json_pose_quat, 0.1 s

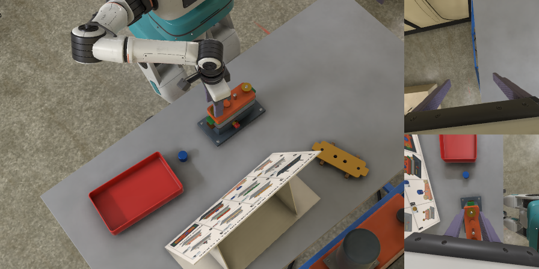R 432 -234 1066, 0 0 -100, -96 28 0, 43. L 493 453 1059, 0 0 -100, 0 -100 0, 128. Base. Camera 1082 -727 2562, -36 24 -90, 65 76 -6
{"right": {"position": [0.432, -0.234, 1.066], "rotation": [0.000, -0.600, 0.800, 0.000], "gripper": 0.043}, "left": {"position": [0.493, 0.453, 1.059], "rotation": [0.000, -1.000, -0.001, 0.000], "gripper": 0.128}, "base": [0.000, 0.000, 0.000]}

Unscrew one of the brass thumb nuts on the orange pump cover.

{"right": {"position": [0.432, -0.234, 1.060], "rotation": [0.000, -0.597, 0.802, 0.000]}}
